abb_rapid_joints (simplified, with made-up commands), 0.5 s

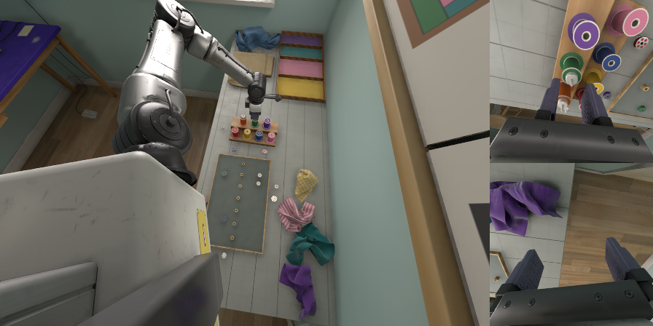R joints 16 69 -52 131 -129 79 -123, 293 -321 149, 0 0 -100, 0 -100 0, 94. L joints 40 87 -80 101 78 -51 3, 324 561 136, 0 0 -100, -26 -97 0, 34. Torso joints 551. Head 79 69. Camera 171 55 814, 7 35 -93, 98 -20 0
T_ROB_R: MoveAbsJ [15.6,68.7,-52.2,130.8,-129.2,79.4,-122.8], v10, fine, tool0;
T_ROB_R: g_MoveTo 94.0;
T_ROB_L: MoveAbsJ [39.8,87.4,-79.7,101.1,78.3,-51.5,2.6], v10, fine, tool0;
T_ROB_L: g_MoveTo 34.1;
Set_torso [551.0];
Set_head [78.6,68.8];

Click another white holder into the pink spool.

T_ROB_R: MoveAbsJ [15.6,68.8,-52.2,130.9,-129.1,79.4,-122.8], v10, fine, tool0;
T_ROB_L: MoveAbsJ [38.6,98.9,-89.7,109.5,77.2,-40.1,1.6], v200, fine, tool0;
Set_torso [550.2];
